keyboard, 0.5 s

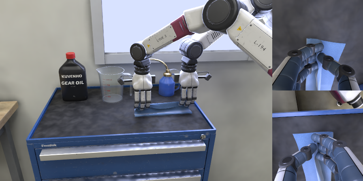R 212 440 860, 0 100 1, 12 1 -99, 0, tips 0 -10 144, 23 -4 145, 0 8 147, -23 1 145. L 22 439 828, -1 100 1, -13 -1 99, 0, tips 0 8 144, 23 3 145, 0 -9 148, -23 -1 145. Camera 1440, 0 41 91, 100 0 0

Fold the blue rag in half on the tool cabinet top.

R> a1 f9 w10 x1 L> a1 f8 w9
